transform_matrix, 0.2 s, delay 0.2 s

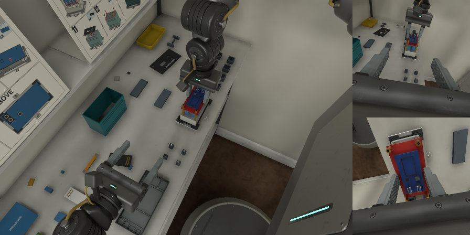R 429 -225 945, 0 0 -100, 99 13 0, 48. L 420 60 1037, 9 -97 -20, -100 -10 0, 82. Base. Camera 239 205 1585, 27 -43 -86, -83 -56 2
right matrix: -0.128 0.992 -0.002 0.429 0.992 0.128 -0.004 -0.225 -0.004 -0.002 -1.000 0.945; gripper: 0.048
left matrix: 0.022 -0.995 0.094 0.420 -0.201 -0.097 -0.975 0.060 0.979 0.002 -0.202 1.037; gripper: 0.082
base: 0.000 0.000 0.000

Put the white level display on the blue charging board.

right matrix: -0.129 0.992 0.000 0.445 0.992 0.129 -0.003 -0.253 -0.003 0.000 -1.000 0.973; gripper: 0.055
